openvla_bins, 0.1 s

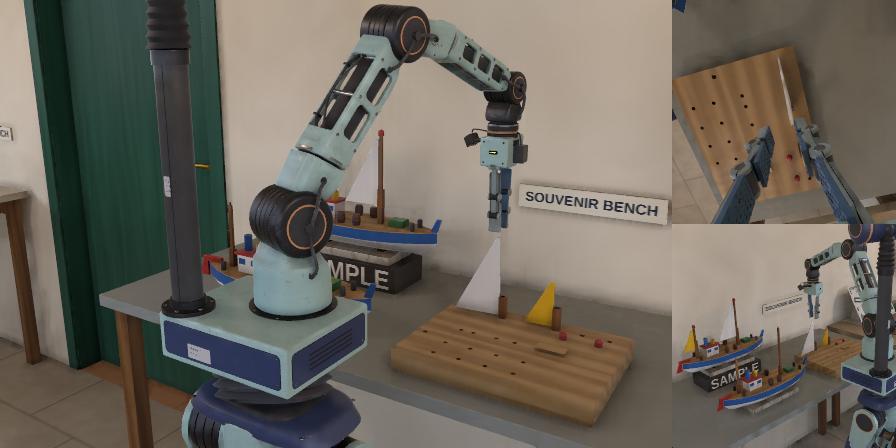R 350 -9 1473, 2 97 25, 57 -22 80, 29. Base. Camera 609, -1 -96 -26

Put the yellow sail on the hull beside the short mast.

144 134 122 128 128 128 48 128 128 128
